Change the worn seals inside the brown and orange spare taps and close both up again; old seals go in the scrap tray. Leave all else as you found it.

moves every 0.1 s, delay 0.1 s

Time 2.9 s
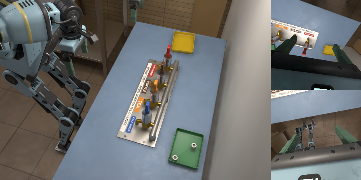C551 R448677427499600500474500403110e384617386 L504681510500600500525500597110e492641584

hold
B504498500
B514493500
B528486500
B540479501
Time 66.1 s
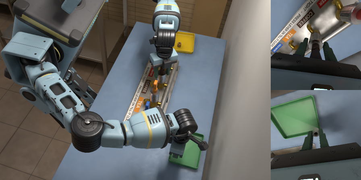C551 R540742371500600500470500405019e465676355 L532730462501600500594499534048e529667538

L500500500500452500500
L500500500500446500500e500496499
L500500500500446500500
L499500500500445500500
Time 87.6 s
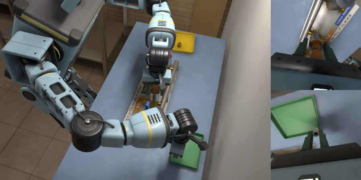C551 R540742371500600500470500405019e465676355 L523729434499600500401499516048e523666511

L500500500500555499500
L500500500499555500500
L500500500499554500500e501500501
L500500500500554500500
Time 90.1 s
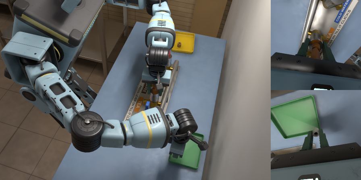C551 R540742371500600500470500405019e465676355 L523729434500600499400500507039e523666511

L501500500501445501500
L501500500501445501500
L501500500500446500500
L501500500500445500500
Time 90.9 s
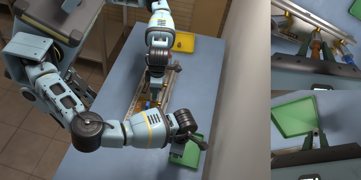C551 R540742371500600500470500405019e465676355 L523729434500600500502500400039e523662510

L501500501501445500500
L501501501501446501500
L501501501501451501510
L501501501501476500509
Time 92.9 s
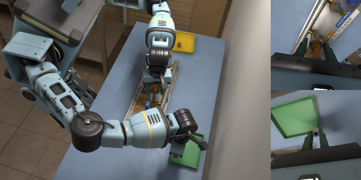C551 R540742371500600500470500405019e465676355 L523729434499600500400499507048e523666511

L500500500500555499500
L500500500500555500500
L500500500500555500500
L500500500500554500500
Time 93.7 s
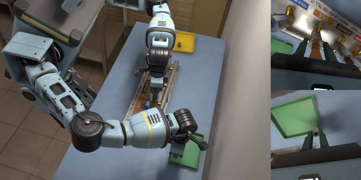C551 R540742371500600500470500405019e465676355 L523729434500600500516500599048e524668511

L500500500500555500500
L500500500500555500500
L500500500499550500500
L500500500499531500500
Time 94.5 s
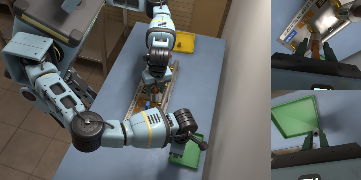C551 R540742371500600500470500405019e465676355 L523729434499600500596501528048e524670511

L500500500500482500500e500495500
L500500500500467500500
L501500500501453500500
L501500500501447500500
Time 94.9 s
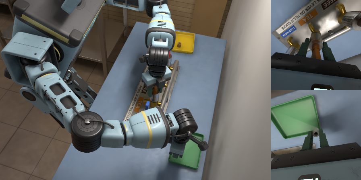C551 R540742371500600500470500405019e465677355 L523729434500600500584500554039e523669511

L501500500500446500500
L501500500500446500500
L501500500501447500500
L501500500501447500500
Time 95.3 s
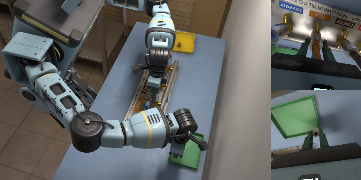C551 R540742371500600500470500405019e465677355 L523729434500600500519500598039e523668511

L501500501501446500500
L501500501501446500500
L501500501501446500500
L501500501501446501500e499494499
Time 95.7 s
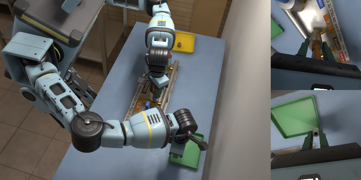C551 R540742371500600500470500405019e465677355 L523729434500600499441501581039e523668511

L501500501501446501500
L501500501501447501500
L501500501501447501500
L501500501501446501500
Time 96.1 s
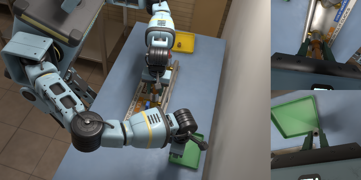C551 R540742371500600500470500405019e465676355 L523729434500600499401501513039e523666511

L501500501501446501500
L500500501501447501500
L500500501501446501500
L500500501501446501500e499494500
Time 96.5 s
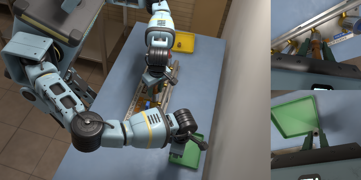C551 R540742371500600500470500405019e465676355 L523729434501600500423500437039e523664510

L500499501500447501500
L500499501500446501500
L500499501500446501500
L500498501501447501500
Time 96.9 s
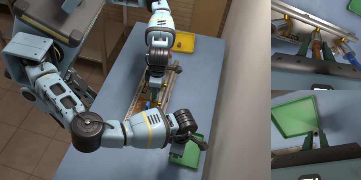C551 R540742371500600500470500405019e465677355 L523729434500600500494500400039e523662510

L500498501501450500500
L500497500500469500500
L500497500500489500500
hold
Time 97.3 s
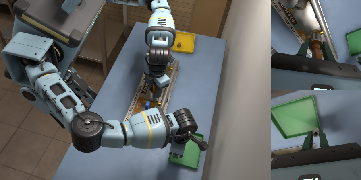C551 R540742371500600500470500405019e465677355 L523728434500600500557500418039e522660510

hold
hold
L500496500
L500492500
L500488501
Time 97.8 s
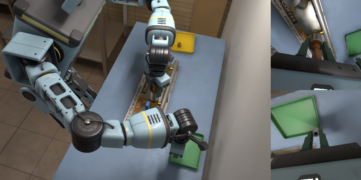C551 R540742371500600500470500405019e465677355 L523727434500600500558500419039e522659510

L500485500
L500482500
L498482501501501500500
L489486504500503500500
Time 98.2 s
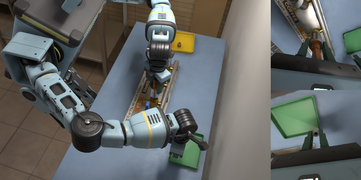C551 R540742371500600500470500405019e465677355 L523721434500600500558500419039e522656511

L477491507500505500500e499487507
L466497511500508500500
L460503512500511500500
L466518511500513501500
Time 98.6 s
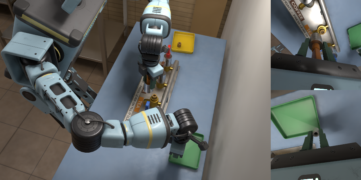C551 R540742371500600500470500405019e465676355 L516716437500600500554500416039e521651513

L477531508500515501500
L488541504500514501500
L496544501500512500500
L499541500500509500500
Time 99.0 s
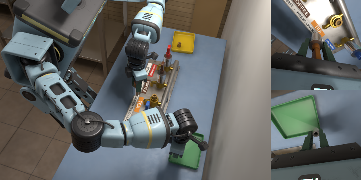C551 R540742371500600500470500405019e465676355 L503729441499600500533500406039e523657513

L500535499500507500500
L500524500
L500514500
L500508500
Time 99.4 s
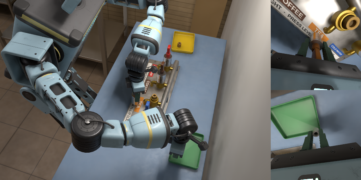C551 R540742371500600500470500405019e465676355 L503744441499600500522501403039e523666511

L500506500500500500517
hold
hold
L500500500
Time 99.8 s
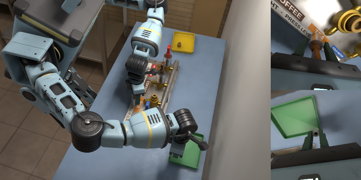C551 R540742371500600500470500405019e465676355 L503747441499600500522500403056e523668510

L500498500
L500488500
L500475500
L501463500
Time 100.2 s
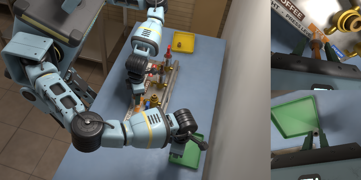C551 R540742371500600500470500405019e465676355 L503745441499600500523500403056e523666511

L502456500
L509458498
L518467494
L532484490500500500500
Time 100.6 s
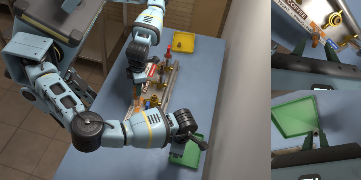C551 R540742371500600500470500405019e465676355 L505727440500600500523500403056e523657513

L541500487500500500480
L537507488
L526506491
L513503496
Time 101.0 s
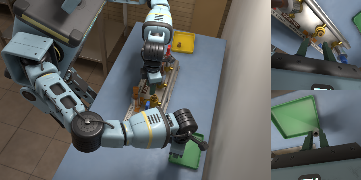C551 R540742371500600500470500405019e465676355 L520724436499600500523501403036e523659511

L504501499
hold
hold
L500510499500500499500
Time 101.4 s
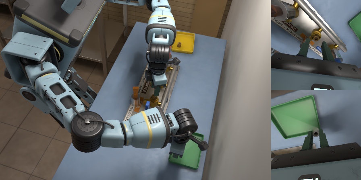C551 R540742371500600500470500405019e465676355 L523725435499600500523500403036e522660510

L501519499
L500520499e500508498
L500517499e500506499
L500512500e500505499
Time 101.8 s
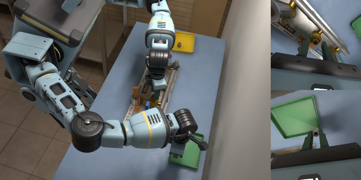C551 R540742371500600500470500405019e465676355 L523732434500600500523500403036e522663509

L500508500e500503500
hold
hold
L500500500500500500476
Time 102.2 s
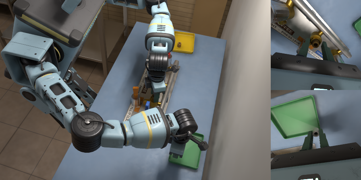C551 R540742371500600500470500405019e465677355 L523735434500600500523500403036e522664509

L500500500
hold
hold
L500499500
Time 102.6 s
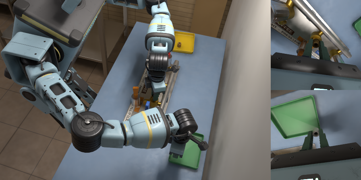C551 R540742371500600500470500405019e465677355 L523735434500600500523500403019e522664509

L500496500
L500493500
L500489500500500500490
L500485500
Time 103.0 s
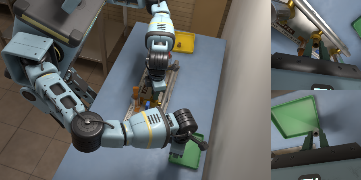C551 R540742371500600500470500405019e465677355 L523733434500600500523500403019e522663509

L500482500
R500498501 L502481501
R498489508 L515486505
R495478517 L530492510
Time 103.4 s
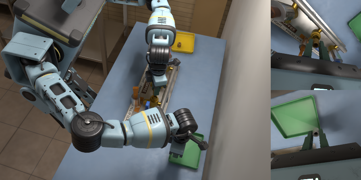C551 R540741372500600500470500405019e465676355 L524725434500600500522500403019e522660510

R492468526 L542497516
R490465534 L546499521
R488472542e503485503 L542500530
R486482548e507489506 L534500539
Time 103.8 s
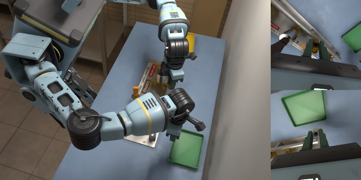C551 R536728385500600500470500405019e464671354 L543724442500600500523500403019e524660515

R485491551e508494507 L526500546
R484498552e512499510 L520500550
R484500552e513498512 L517499551
R484500552 L516500551500500500500
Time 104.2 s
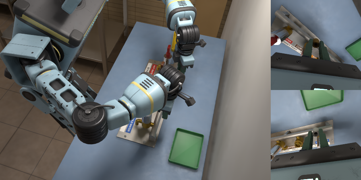C551 R529724407500600500470500405019e468668357 L554724463500600500523500403019e528660532

R485500552 L516500551
R485502550 L515501551
R488502541 L515499551
R491504528 L513500551
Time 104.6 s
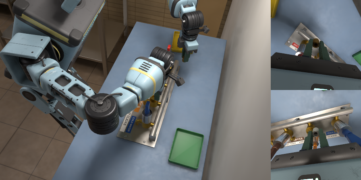C551 R523724427500600500470500405019e476668365 L560724483500600500523500403019e528660552

R495504515501500500500e505499506 L510500552
L506501552e487500541
L504506552e484501541
L502512551e484504537
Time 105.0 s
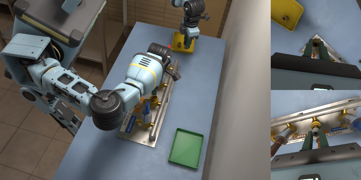C551 R521726435500600500470500405019e479668369 L564725509500600500523500403019e524660571

L502518550
L502522549
R500499500 L502521548
L502522548500500499500
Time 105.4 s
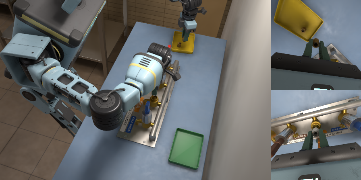C551 R521726434500600500470500405019e479668369 L565733531500600500522500403019e517664586

L502523548
L502522546
L501517536
L501511525e492502509
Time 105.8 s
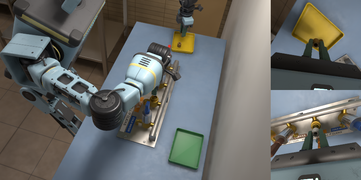C551 R521726435500600500470500405019e479668369 L566742552500600500523500403019e509669598

L501505513
hold
hold
hold
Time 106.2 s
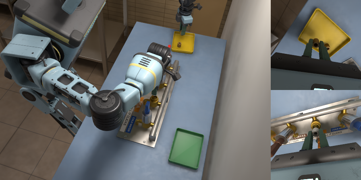C551 R521726434500600500470500405019e479668369 L566744557500600500522500403019e506670601

R500501500 L500501500
R500502500 L500503500
R500504500 L500504500
R500505500 L500504500
R499505501 L500505500
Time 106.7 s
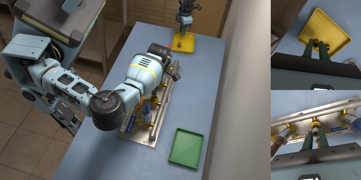C551 R521727434500600500470500405019e479669369 L566745557500600500522500403019e506670600

R499505501 L500505500
R500505500 L500505500
R500505500 L500505499
R500505500 L500505499
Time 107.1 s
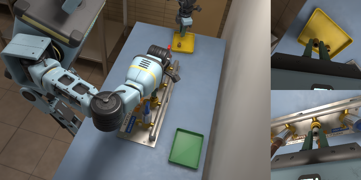C551 R520729435500600500470500405019e479670369 L566748557500600500523500403019e507671600

R500505500 L500504500
R500505500 L500504500
R500505500 L500505500
R500505500 L500505500
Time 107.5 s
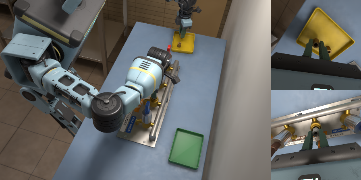C551 R520731435500600500470500405019e479671369 L566750557500600500522500403019e507672600

R500505500 L500505500
R500505500 L500505500
R500505500 L500505500
R500504500 L500504500
